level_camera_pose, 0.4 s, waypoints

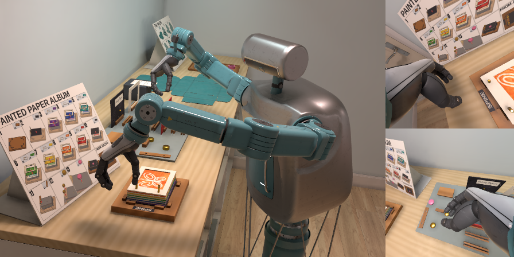R -65 514 1729, 22 71 -67, -87 46 20, 17, tips 15 31 124, 21 63 125, 4 63 125. L -135 596 1138, 20 98 0, 98 -20 1, 50, tips 15 -14 124, 21 -79 125, 4 -79 125. Base. Camera 717, 3 35 93, 100 -9 0
R484629682522571433413546520017t500500500i500500500m500500500 L466649535520598500598480501050t500500500i500500500m500500500 B500500500

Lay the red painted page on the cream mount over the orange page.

R487631704505576435404522519014t500502500i500499500
